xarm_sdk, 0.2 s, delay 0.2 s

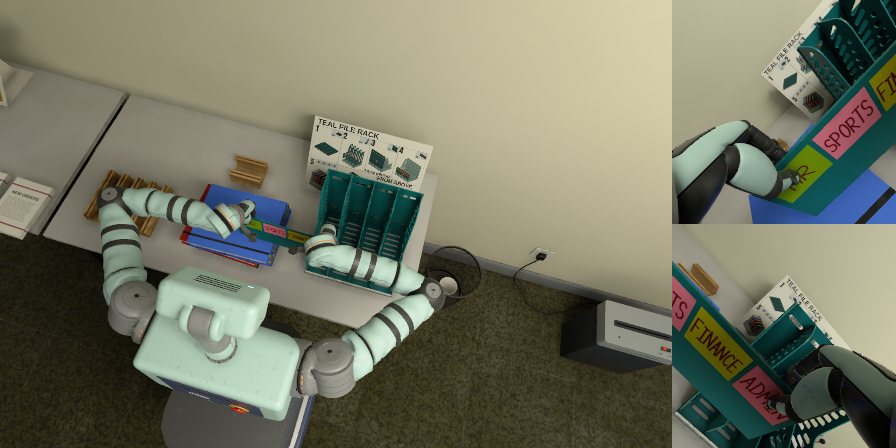R 414 -123 296, 0 0 -100, 100 -1 0, 0, tips 14 33 104, 18 42 105, 4 43 106. L 418 114 297, 0 0 -100, -100 2 0, 0, tips 13 -34 103, 18 -43 105, 3 -44 104. Base. Camera -103 -234 1523, 43 7 -90, 27 -96 5
right.set_servo_cartesian([413.5, -123.2, 296.5, 179.8, 0.1, 89.3])
right.set_gripper_position(0)
right.move_thumb(13.7, 33.2, 103.9)
right.move_index(17.8, 42.5, 105.3)
right.move_middle(4.0, 42.7, 105.8)
left.set_servo_cartesian([418.5, 113.7, 296.9, -179.9, -0.1, -91.4])
left.set_gripper_position(0)
left.move_thumb(13.4, -34.1, 103.4)
left.move_index(18.0, -43.3, 105.2)
left.move_middle(3.1, -44.1, 104.3)
base.move(0.0, 0.0, 0.0)

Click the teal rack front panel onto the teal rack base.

right.set_servo_cartesian([414.2, -124.1, 296.3, 179.9, 0.1, 89.3])
right.move_thumb(16.9, 61.6, 88.6)
right.move_index(15.9, 23.8, 94.6)
right.move_middle(3.8, 31.7, 99.7)
left.set_servo_cartesian([419.1, 113.6, 296.7, -179.9, 0.0, -91.4])
left.move_thumb(16.5, -59.5, 89.9)
left.move_index(15.5, -23.4, 94.2)
left.move_middle(4.5, -36.1, 99.5)
base.move(-25.6, -110.6, -0.3)
